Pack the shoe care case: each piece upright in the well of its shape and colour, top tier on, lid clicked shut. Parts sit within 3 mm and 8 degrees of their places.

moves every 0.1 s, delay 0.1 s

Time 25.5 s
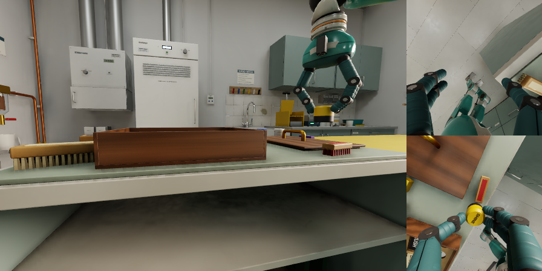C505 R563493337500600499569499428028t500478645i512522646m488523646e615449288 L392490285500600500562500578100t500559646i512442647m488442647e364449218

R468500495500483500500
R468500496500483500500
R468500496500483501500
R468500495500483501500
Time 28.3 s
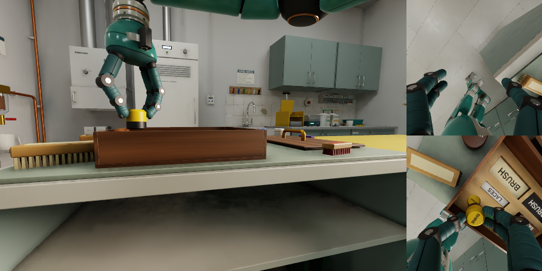C505 R467497323500600499556501583028t500478645i512522646m488523646e540452312 L391490285500600500562500578100t500559646i512442647m488442647e364449218

R499519500
R500512500
R501506500
hold
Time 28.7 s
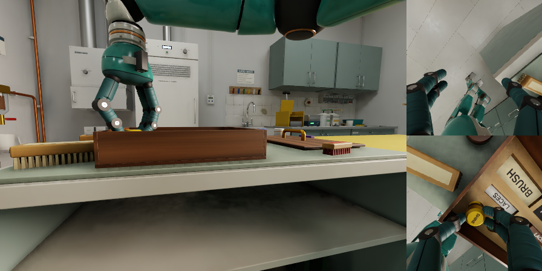C505 R466506323500600499555501584028t500478645i512522646m488523646e539457313 L391490285500600500562500578100t500559646i512442647m488442647e364449218

hold
hold
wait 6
R500502500
R500504500500499500500
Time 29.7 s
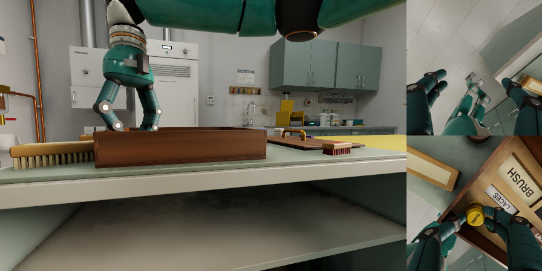C505 R466506323500600499555501584028t500478645i512522646m488523646e539457313 L391490285500600500562500578100t500559646i512442647m488442647e364449218

R500504500
R500503500
R500503500
R500504500
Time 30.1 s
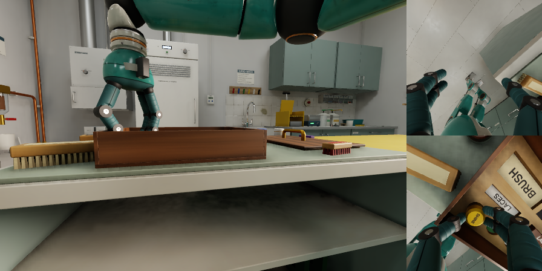C505 R466508323500600499554501584028t500478645i512522646m488523646e540458313 L391490285500600500562500578100t500559646i512442647m488442647e364449218

R499504500
R499504500
R500504500
R500500500
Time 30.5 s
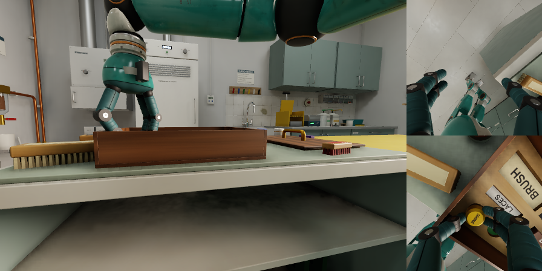C505 R466509323500600499554501584028t500478645i512522646m488522646e539459314 L392490285500600500562500578100t500559646i512442647m488442647e364449218

hold
hold
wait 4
R501500500
hold
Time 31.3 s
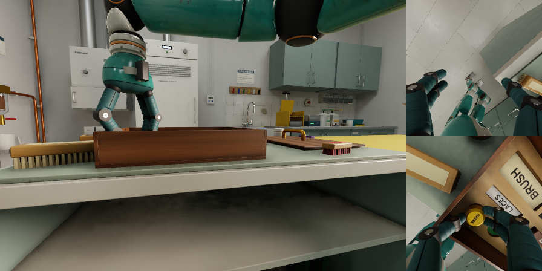C505 R466509323500600499554501584028t500478645i512522646m488522646e539459314 L391490285500600500562500578100t500559646i512442647m488442647e364449218

R501501501
R501502501
R501503501
R500500500
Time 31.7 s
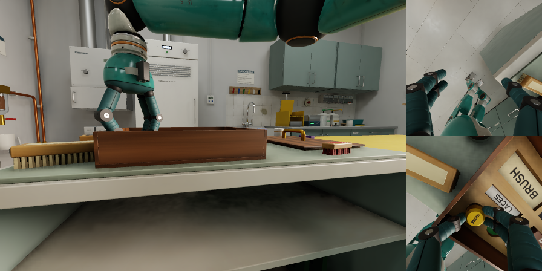C505 R466509324500600499554501584028t500478645i512522646m488522646e540459314 L392490285500600500562500578100t500559646i512442647m488442647e364449218

hold
hold
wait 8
Rt500510497
Rt500505499i500496499m500496499
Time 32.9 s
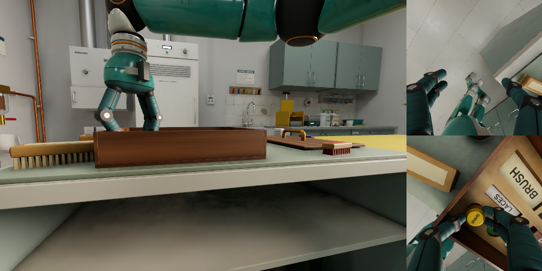C505 R466509324500600499554501584028t500478645i512522646m488522646e540459314 L392490285500600500562500578100t500559646i512442647m488442647e364449218

Rt500499500i500501500m500501500
Rt500498500i500502500m500502500
Rt500497500i500503500m500503500
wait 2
Rt500499500i500501500
Rt500499500
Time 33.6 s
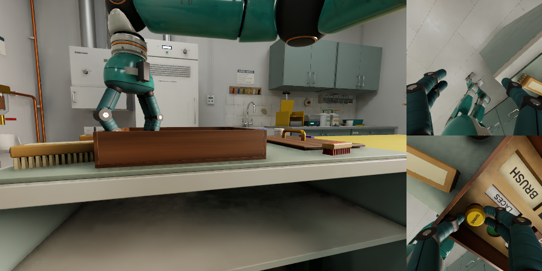C505 R466509324500600499554501584035t500474646i512526646m488526646e540459314 L392490285500600500562500578100t500559646i512442647m488442647e364449218

R500498500i500501500
R500494500t500499500
R500487500
R500479499
R502473499500501500500
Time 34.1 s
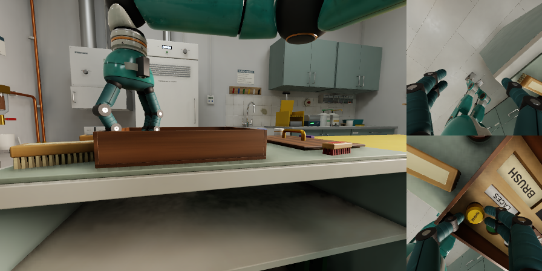C505 R466505323500600499554501584037t500473646i512526646m488526646e539456313 L392490285500600500562500578100t500559646i512442647m488442647e364449218

R506470499500502500500
R512475500500506500500
R517485500500513500500
R521493501500517500500
